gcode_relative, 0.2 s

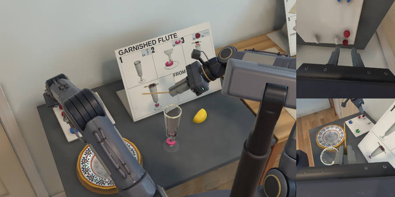R 455 56 241, 7 82 -57, 100 -9 0, 9. L 627 470 82, 48 13 -87, -26 97 0, 31. Base. Camera -421 273 1150, 68 -10 -72, -17 -99 -2

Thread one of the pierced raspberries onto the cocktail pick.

T1 G91 G1 X0.0 Y0.0 Z0.0 A0.0 B0.0 C0.0 S0.0
T2 G91 G1 X-1.4 Y-0.2 Z-5.5
